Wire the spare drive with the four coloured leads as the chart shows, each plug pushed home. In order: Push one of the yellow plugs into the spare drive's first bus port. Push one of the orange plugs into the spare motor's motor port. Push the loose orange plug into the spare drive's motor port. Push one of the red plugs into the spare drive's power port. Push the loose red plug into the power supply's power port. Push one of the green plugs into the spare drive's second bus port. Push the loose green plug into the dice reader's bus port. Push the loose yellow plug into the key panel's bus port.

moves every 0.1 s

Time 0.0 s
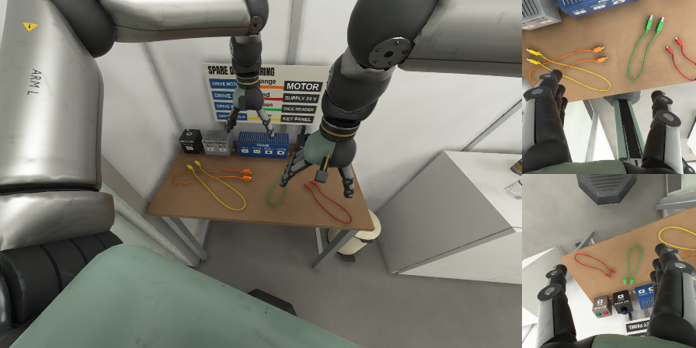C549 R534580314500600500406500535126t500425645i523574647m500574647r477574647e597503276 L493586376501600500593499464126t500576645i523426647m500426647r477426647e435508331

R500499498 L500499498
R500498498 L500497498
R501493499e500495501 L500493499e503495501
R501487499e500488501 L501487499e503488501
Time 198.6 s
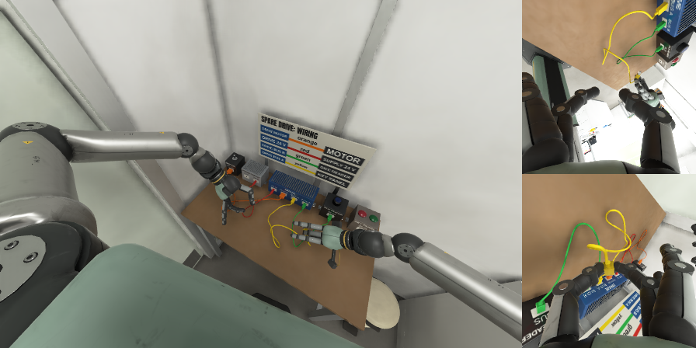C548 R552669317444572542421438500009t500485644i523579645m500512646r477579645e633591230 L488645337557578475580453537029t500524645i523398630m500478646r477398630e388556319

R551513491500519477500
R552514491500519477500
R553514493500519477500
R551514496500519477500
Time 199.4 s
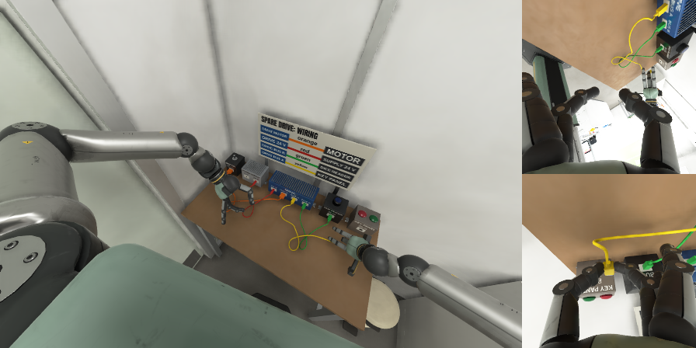C548 R598683315522583551412494547009t500486644i523579645m500512646r477578645e634591223 L487645338557578475580453537029t500524645i523398630m500478646r477398630e388556319

R536520515500505493500
R519511514
R508504510
R502501506
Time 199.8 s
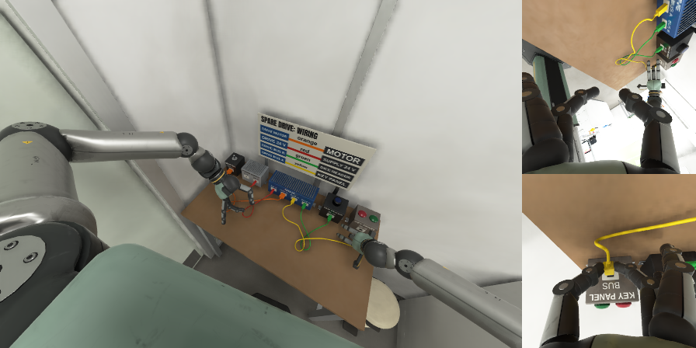C548 R609689320529582549414500551009t500486644i523579645m500512646r477578645e632593227 L487645338557578475580453537029t500524645i523398630m500478646r477398630e388556319

R500500502
R500499500
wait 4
R500499499
L499500499
hold
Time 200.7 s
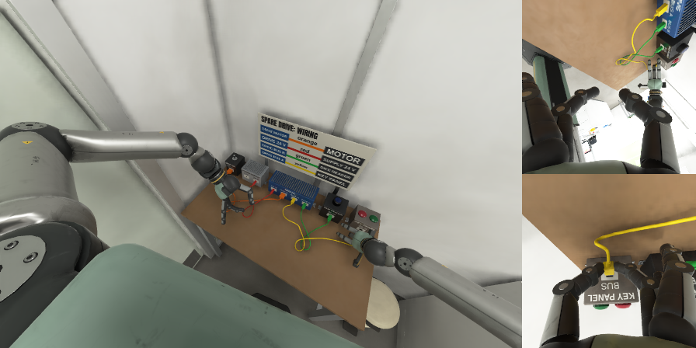C548 R609689321529582549414499551009t500486644i523579645m500512646r477578645e632594227 L487646338557578475580453537029t500524645i523398630m500478646r477398630e388556319

hold
hold
R501499500
R503500501500498500500 L500499498
R504500502500497501500
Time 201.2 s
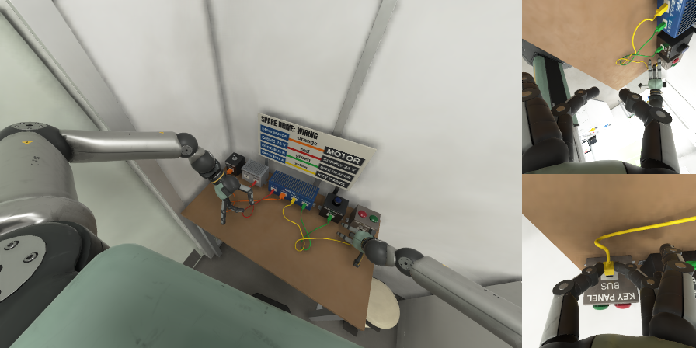C548 R610689322528582550413499550009t500486644i523579645m500512646r477578645e633593228 L487646338557578475580453537029t500524645i523398630m500478646r477398630e388556319

R504500502 L500499499
R502499503
R501499503
R502499504
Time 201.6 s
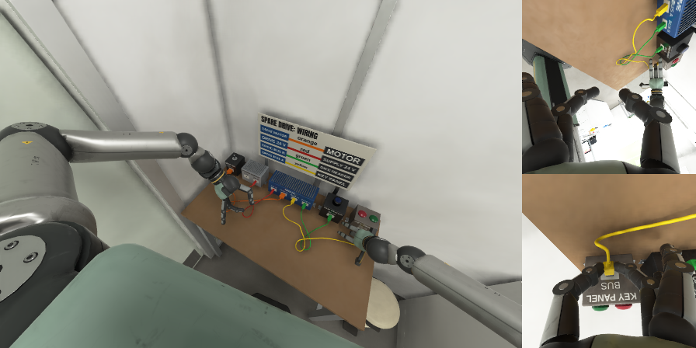C548 R611689324527582550413499549009t500486644i523579645m500512646r477578645e633593228 L487646338557578475580453537029t500524645i523398630m500478646r477398630e388556319

R503500504500499500500
R503500503500497500500
R504499503501496500500
R505498505501496500500
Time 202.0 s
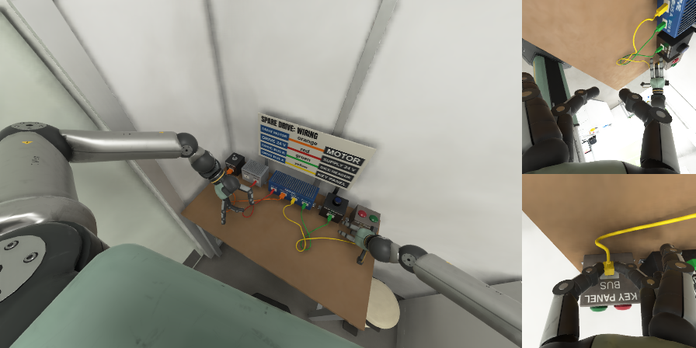C548 R612690325524582551411499545009t500486644i523579645m500512646r477578645e633593229 L487646338557578475580453537029t500524645i523398630m500478646r477398630e388556319

R504498505500496500500
R504497506500497500500
R505497508
R506497509
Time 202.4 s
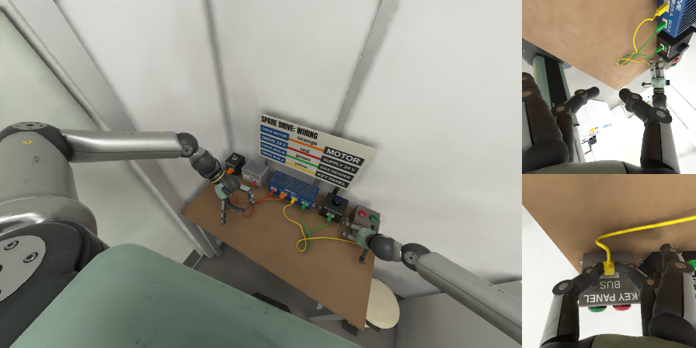C548 R613689326522583551409499541009t500486644i523579645m500512646r477578645e633592229 L487645338557578475580453537029t500524645i523398630m500478646r477398630e388557320

R506497511
R506497510
hold
R505497507
R503497505
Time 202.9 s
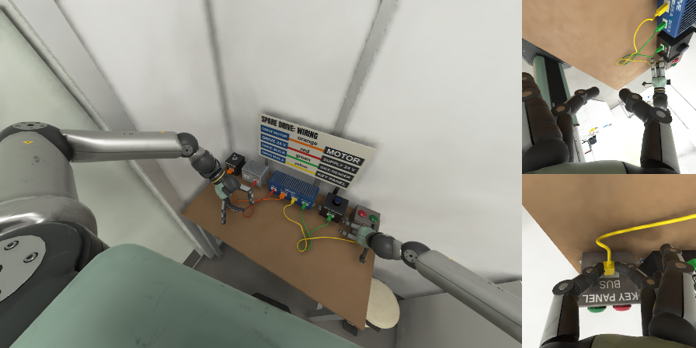C548 R613689327522583551409499541009t500486644i523579645m500513646r477578645e633592230 L487646338557578475580453537029t500524645i523398630m500478646r477398630e388557320

R502497503
R501497502
hold
hold
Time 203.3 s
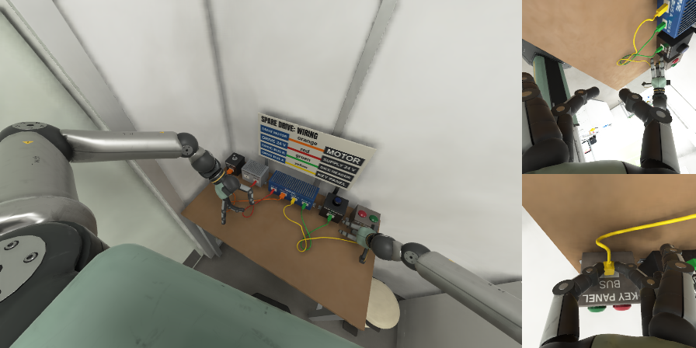C548 R613689326522583552409499541009t500486644i523579645m500513646r477578645e633592229 L487646338557578475580453537029t500524645i523398630m500478646r477398630e388556319

hold
R500497501
R499498499
hold
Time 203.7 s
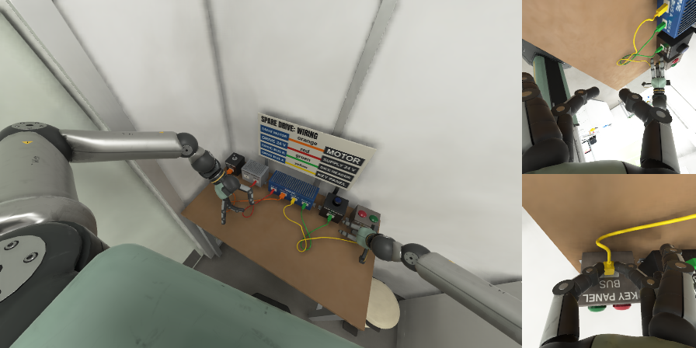C548 R613689326523582552409499542009t500486644i523579645m500513646r477578645e633592228 L487646338557578475580453537029t500524645i523398630m500478646r477398630e388556319

hold
hold
R499498499t500524487m500462475r500499500
R499498498
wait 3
R500499499t500513495m500479490
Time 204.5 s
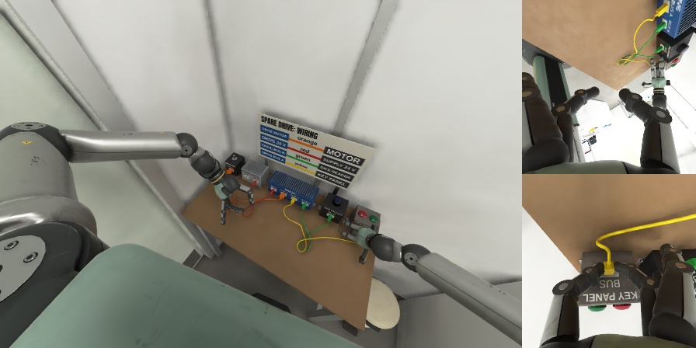C548 R613689326523582552409499542009t500486644i523579645m500513646r477577645e633592228 L487646337557578475580453537029t500524645i523398630m500478646r477398630e388556319

R500499500t500500499m500499500
Rt500499500m500501500
R501498500
R500497498t500500499
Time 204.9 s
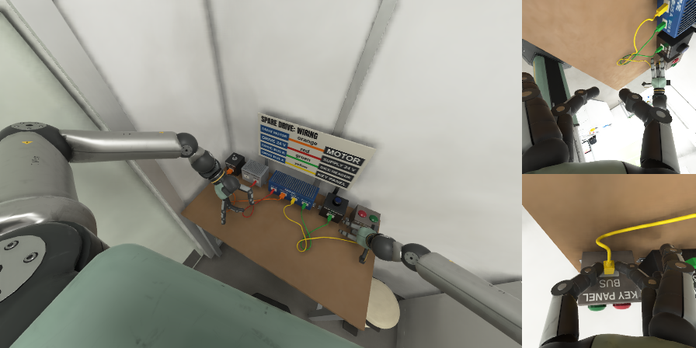C548 R613689326523582552409499542014t500484644i523579645m500515646r477577645e633592228 L487646338557578475580453537029t500524645i523398630m500478646r477398630e388556319

R499493495t500499500m500500499
R496487491t500495500i500502499m500504500r500502499
R494480486t500493501i500512493m500507500r500512493
R491473479t500494501i500517490r500514492
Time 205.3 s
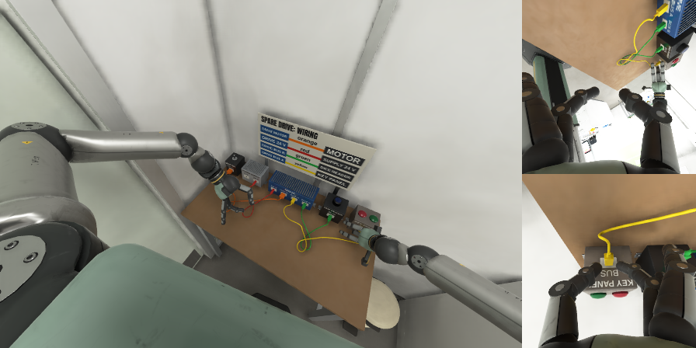C548 R611682322523582552409499542023t500479644i523585642m500520646r477583642e635589225 L487646338557578475580453537029t500524645i523398630m500478646r477398630e388556319

R488470473i500517489m500504500r500514492
R487471472i500511492r500515490e509483484
R489475476i500506495r500512492e508484488
R491481482i500504496
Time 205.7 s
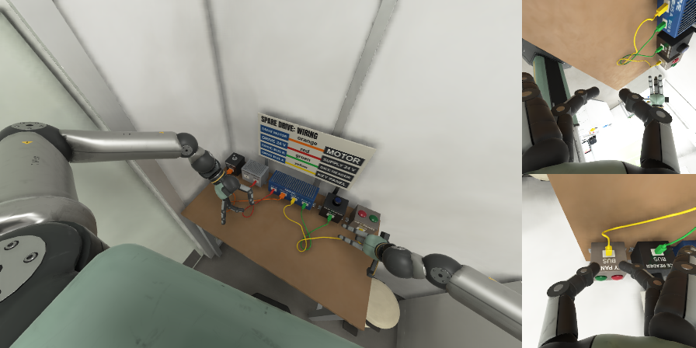C548 R606671312523582552409498542027t500477645i523598633m500522646r477598633e639582218 L487646338557578475580453537029t500524645i523398630m500478646r477398630e388556319

R494489488t500499500r500504497
R497495494i500504496
Ri500502498r500501499
R500499499i500505496
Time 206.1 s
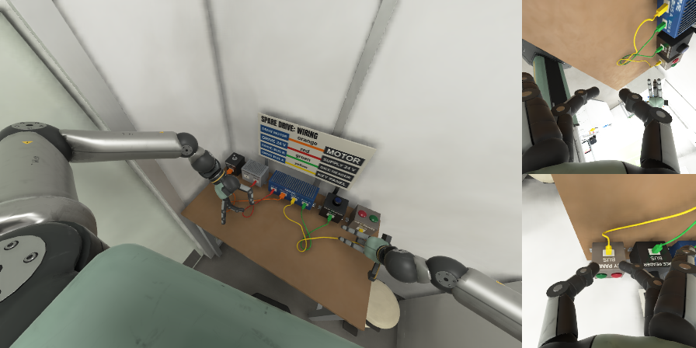C548 R605668309523582552409499542028t500477645i523597634m500522646r477602629e640580216 L487646338557578475580453537029t500524645i523398630m500478646r477398630e388556319

R500499499
hold
Rr500502498
Ri500502498
